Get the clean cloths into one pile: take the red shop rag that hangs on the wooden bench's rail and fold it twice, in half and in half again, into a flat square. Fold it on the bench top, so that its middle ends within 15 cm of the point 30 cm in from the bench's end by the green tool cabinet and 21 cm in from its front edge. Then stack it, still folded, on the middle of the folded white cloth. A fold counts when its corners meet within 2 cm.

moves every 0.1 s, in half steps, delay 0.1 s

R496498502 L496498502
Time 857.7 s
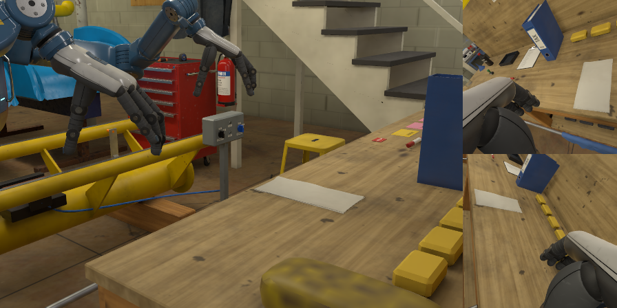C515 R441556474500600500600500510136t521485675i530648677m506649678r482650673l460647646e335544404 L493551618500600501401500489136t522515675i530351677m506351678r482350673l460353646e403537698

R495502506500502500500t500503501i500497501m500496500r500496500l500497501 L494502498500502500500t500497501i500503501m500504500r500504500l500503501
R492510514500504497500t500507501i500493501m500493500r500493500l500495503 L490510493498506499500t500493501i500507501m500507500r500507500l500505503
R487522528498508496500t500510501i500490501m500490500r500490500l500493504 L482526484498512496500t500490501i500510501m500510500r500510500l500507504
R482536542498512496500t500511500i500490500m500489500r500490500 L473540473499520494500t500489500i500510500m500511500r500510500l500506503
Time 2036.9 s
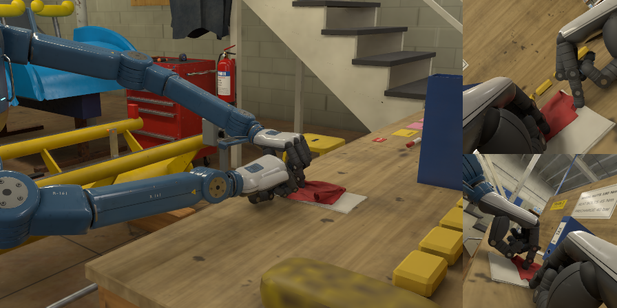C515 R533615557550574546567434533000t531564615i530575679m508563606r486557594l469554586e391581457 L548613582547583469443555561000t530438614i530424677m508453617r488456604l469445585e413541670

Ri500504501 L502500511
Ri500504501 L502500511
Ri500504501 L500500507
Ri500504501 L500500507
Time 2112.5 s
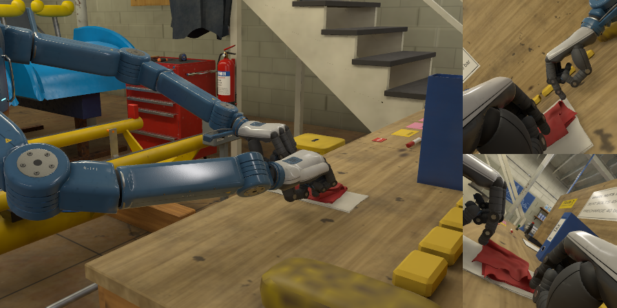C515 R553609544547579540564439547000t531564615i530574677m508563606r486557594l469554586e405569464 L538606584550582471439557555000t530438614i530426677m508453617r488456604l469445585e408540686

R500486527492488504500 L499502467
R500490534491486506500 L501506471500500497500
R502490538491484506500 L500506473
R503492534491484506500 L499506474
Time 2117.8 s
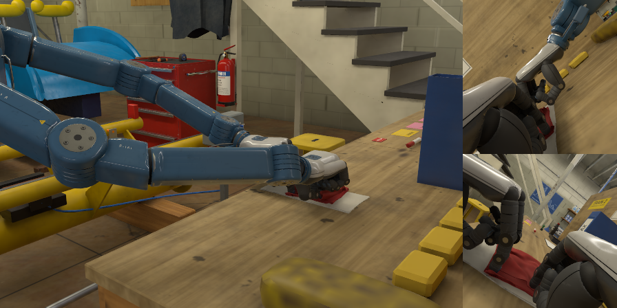C515 R559614551532586539556450566000t531564615i530575677m508563606r486557594l469554586e418563487 L539613570551581470440558555000t530438614i530425677m508453617r488456604l469445585e410549674

hold
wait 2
L496498502
L496494502
L494488501
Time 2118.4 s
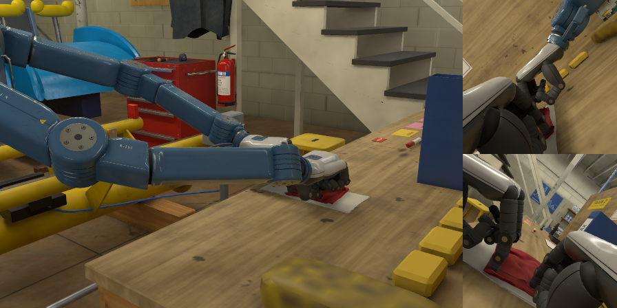C515 R559614551532586538556450566000t531564615i530575677m508563606r486557594l469554586e418563487 L539613570551581470440558555000t530438614i530425677m508453617r488456604l469445585e410548674

L494482501
L496478505
L496478512
L495478524502500501500
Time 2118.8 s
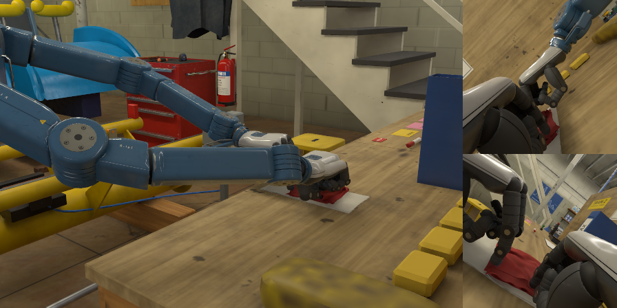C515 R559614551532586538556450566000t531564615i530575677m508563606r486557594l469554586e418563487 L538610570551581470440558555000t530438614i530426677m508453617r488456604l469445585e410546675

L497480535502500504500
L501482543
L502486546502500504500
L503492547
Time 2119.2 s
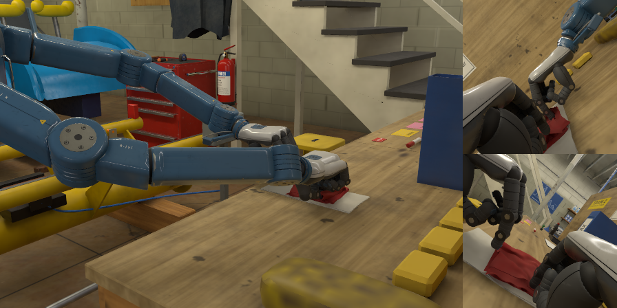C515 R559614551532586538556450566000t531564615i530575677m508563606r486557594l469554586e418563487 L538606578549582471439556556000t530438614i530426677m508453617r488456604l469445585e410540680

L506496543
L508506543
L510508541
L508510537
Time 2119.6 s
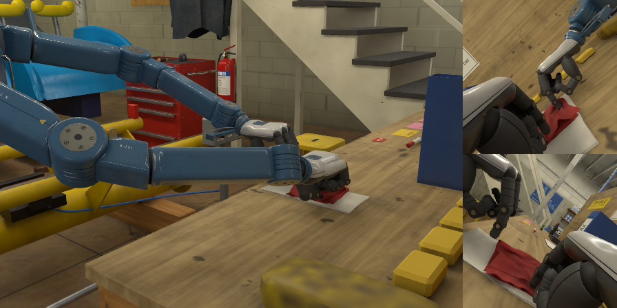C515 R559614551532587538556450566000t531564615i530575677m508563606r486557594l469554586e418563487 L540607587549583472438555556000t530438614i530426677m508453617r488456604l469445585e409537685

L508506533
L506504526
L503502517
hold
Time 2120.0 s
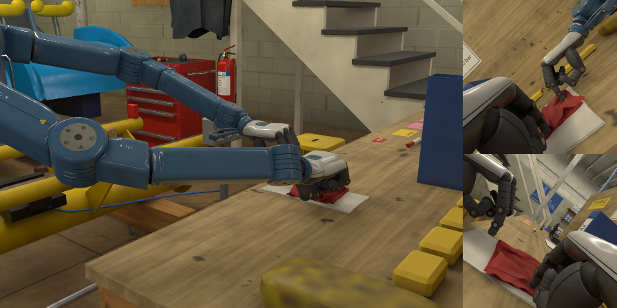C515 R559614551532587538556450566000t531564615i530575677m508563606r486557594l469554586e418563487 L542608594548583472438555556000t530438614i530426677m508453617r488456604l469445585e408538687

hold
L497498500
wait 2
L498498499
L499496494
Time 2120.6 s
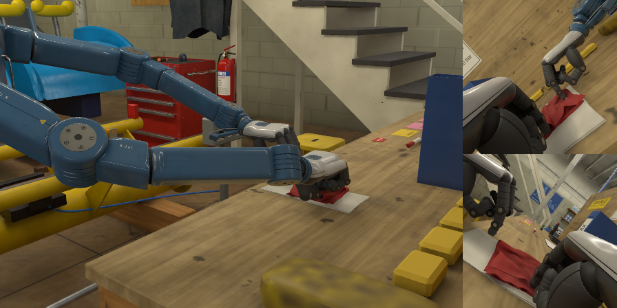C515 R559614551532587538556450566000t531564615i530575677m508563606r486557594l469554586e418563487 L542609594548583472438555556000t530438614i530426677m508453617r488456604l469445585e408538687

L500494490
L502492487
L503490482
L504490481
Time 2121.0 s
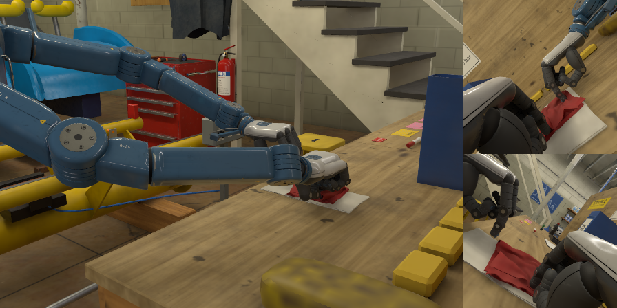C515 R559614551532587538557450566000t531564615i530575677m508563606r486557594l469554586e418563487 L543608592548583472438555556000t530438614i530426677m508453617r488456604l469445585e409538685

L502490480
L501492481
L502494484
L503498482
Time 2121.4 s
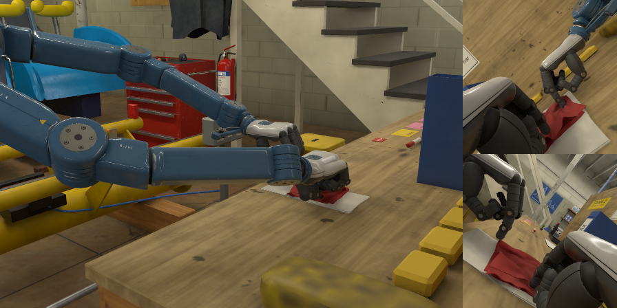C515 R559614551532587538556450566000t531564615i530575677m508563606r486557594l469554586e418563487 L544606587548583472438555556000t530438614i530426677m508453617r488456604l469445585e411536682

L503500482
L503504482
L504506484
L504506484
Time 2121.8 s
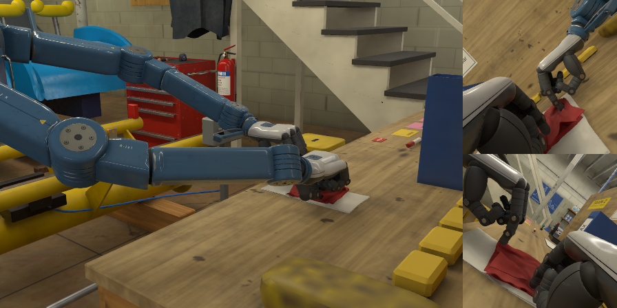C515 R559614551532587538556450566000t531564615i530575677m508563606r486557594l469554586e418563487 L545607583548583472438555556000t530438614i530426677m508453617r488456604l469445585e412537678

L502508487
L500510490
L497512490
L494512491
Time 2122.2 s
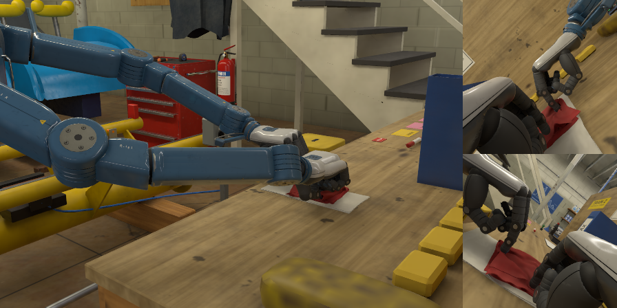C515 R559614551532587538556450566000t531564615i530575677m508563606r486557594l469554586e418563487 L546610580548583472438555556000t530438614i530426677m508453617r488456604l469445585e413539674

L491512491
L489508492
L487502491
L485498489
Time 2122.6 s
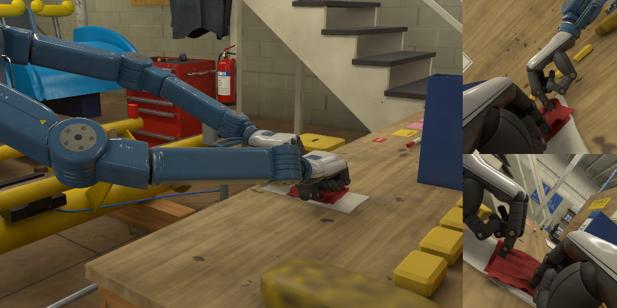C515 R559614551532587538556450566000t531564615i530575677m508563606r486557594l469554586e418563487 L545612578548583472438555556000t530438614i530426677m508453617r488456604l469445585e412542672

L488498489
L494500495
L496498499
hold
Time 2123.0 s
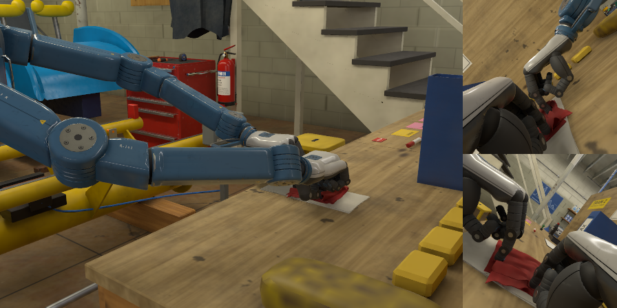C515 R559614551532586538556450566000t531564615i530575677m508563606r486557594l469554586e418563487 L544613576549583472438555556000t530438614i530426677m508453617r488456604l469445585e412543673

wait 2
L498498503
L501498506
L505498511
L505498514
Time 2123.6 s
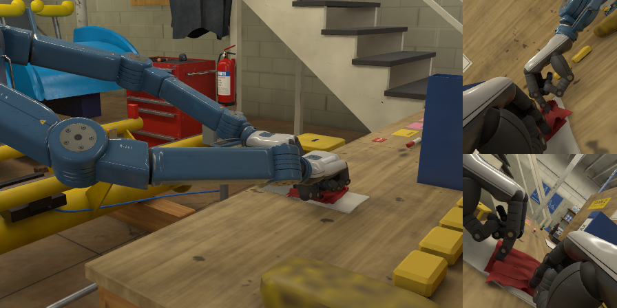C515 R559614551532587538556450566000t531564615i530575677m508563606r486557594l469554586e418563487 L544612576548583472438555556000t530438614i530426677m508453617r488456604l469445585e412543673

L507498515
L507496515
L506492512
L505488511
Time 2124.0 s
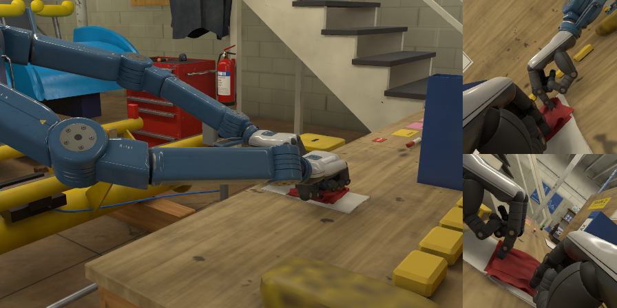C515 R559614551532587538556450566000t531564615i530575677m508563606r486557594l469554586e418563487 L546612579548583472438555556000t530438614i530426677m508453617r488456604l469445585e412542673

L501484508
L500484507
L498486506
L498490503
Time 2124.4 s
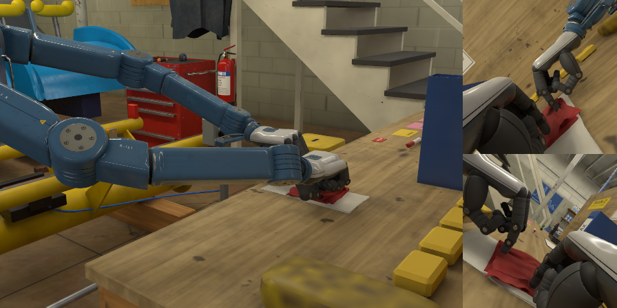C515 R559614551532587538556450566000t531564615i530575677m508563606r486557594l469554586e418563487 L547610580549583472438555556000t530438614i530426677m508453617r488456604l469445585e413540673

hold
hold
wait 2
R496494502
R496490502
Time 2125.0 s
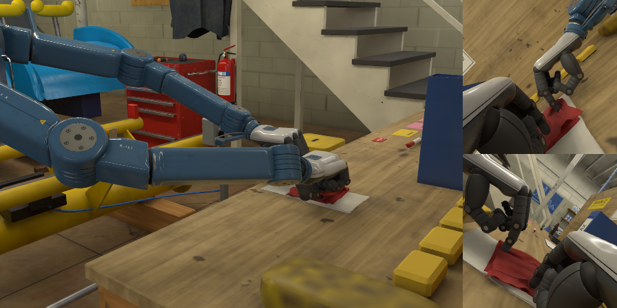C515 R559614551532587538557450566000t531564615i530575677m508563606r486557594l469554586e418563487 L547609581548583472438555556000t530438614i530426677m508453617r488456604l469445585e413539674

R496484502e511484513
R494478501
R493472500
R487476501501502498500
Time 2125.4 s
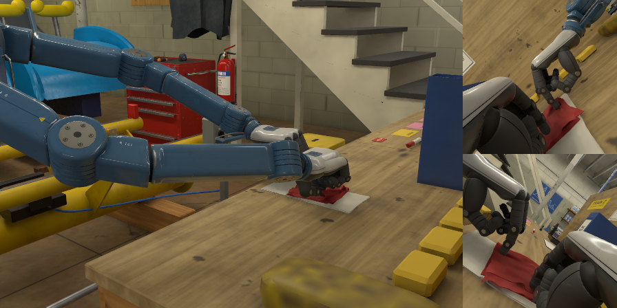C515 R559612551532587538557450565000t531564615i530574677m508563606r486557594l469554586e418561485 L547609580548583472438555556000t530438614i530426677m508453617r488456604l469445585e413539674

R479478502505508496500
R470482503509512494500
R462482502510516493500
R455486504513518492500
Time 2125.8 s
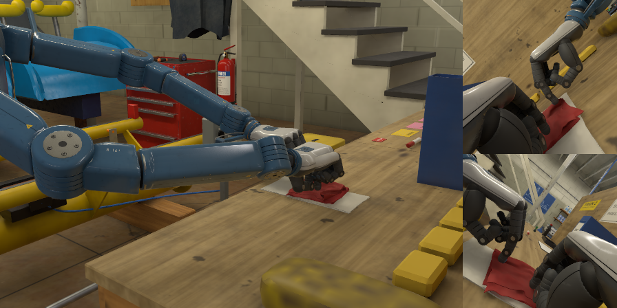C515 R555608551538584539559446559000t531564615i530574677m508563606r486557594l469554586e413564476 L547609581548583472438555556000t530438614i530426677m508453617r488456604l469445585e413539674

R454490509512514494500
R456492513509510494500e477506466
R461496516e486498475
R464500516503502500500e493498485
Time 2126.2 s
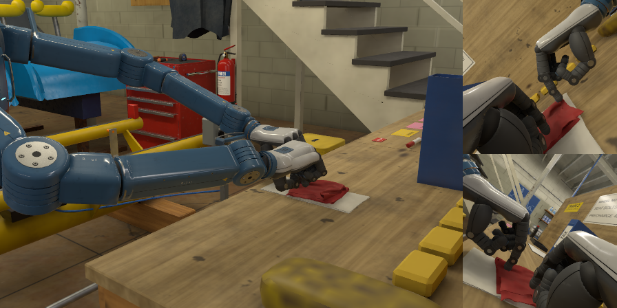C515 R547606552546579541562439549000t531564615i530574677m508563606r486557594l469554586e405566461 L547609581548583472438555556000t530438614i530426677m508453617r488456604l469445585e413539674

R466500517e496500492
R468498517e496498495
R473498513500498500500
R482498512e502502504
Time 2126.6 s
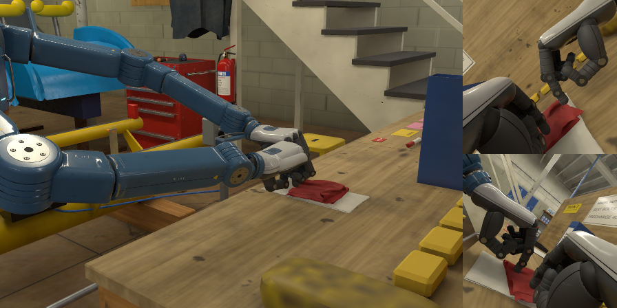C515 R541607555546579541562438548000t531564615i530574677m508563606r486557594l469554586e403563456 L547609580548583472438555556000t530438614i530426677m508453617r488456604l469445585e413539674

Re505498506
R495494504
R493494503
hold
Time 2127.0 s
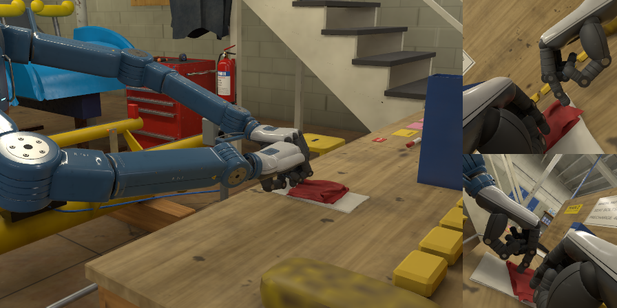C515 R540607556546579542562438548000t531564615i530574677m508563606r486557594l469554586e403562455 L547609580548583472438555556000t530438614i530426677m508453617r488456604l469445585e413539674

hold
R496496505
R495498506
R496502509
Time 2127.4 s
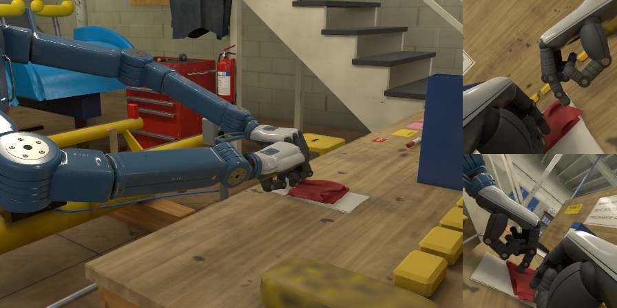C515 R540608556546579542562438548000t531564615i530574677m508563606r486557594l469554586e403562455 L547609580548583472438555556000t530438614i530426677m508453617r488456604l469445585e413539674

R496504512
R495506514
R495506514
R495508514
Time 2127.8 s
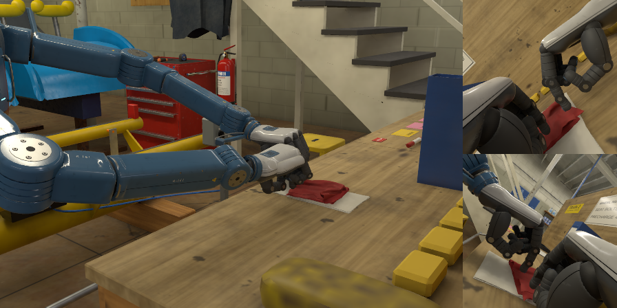C515 R540610557546579542562438548000t531564615i530574677m508563606r486557594l469554586e404563456 L547609581548583472438555556000t530438614i530426677m508453617r488456604l469445585e413539674

R495508511
R494510508
R496512505
R495510504
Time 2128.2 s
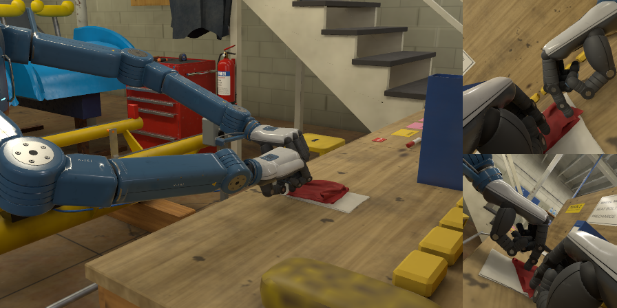C515 R540613559546579542562438549000t531564615i530574677m508563606r486557594l469554586e404565458 L547609580548583472438555556000t530438614i530426677m508453617r488456604l469445585e413539674

R495508504
R494504505
R494504505
hold
